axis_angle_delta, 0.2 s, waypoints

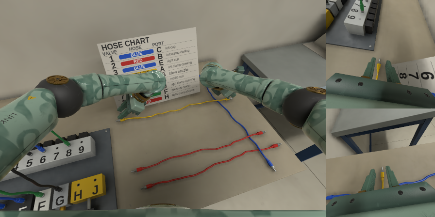R 601 -316 61, 25 -66 -71, -93 -37 1, 30. L 483 177 61, -15 70 -70, 98 21 0, 29. Base. Head 0 53. Camera 117 0 581, 60 0 -80, 0 -100 0

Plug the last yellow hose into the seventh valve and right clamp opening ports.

right position: 0.0 0.0 -0.4; rotation: 0.22 -0.67 0.71 0.5
left position: 0.0 0.0 -0.4; rotation: -0.62 -0.45 -0.64 0.4
base: 0.0 -0.1 0.0
